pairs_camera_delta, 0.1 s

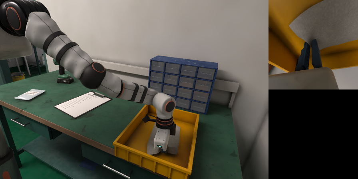R 129 243 654, 8 92 38, 34 -38 86, 12. Camera 1329, 4 -92 -39

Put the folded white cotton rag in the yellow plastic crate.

position x=+1 y=+0 z=+0 rotation rx=+0.0 ry=+0.1 rz=+0.0 grip=+16
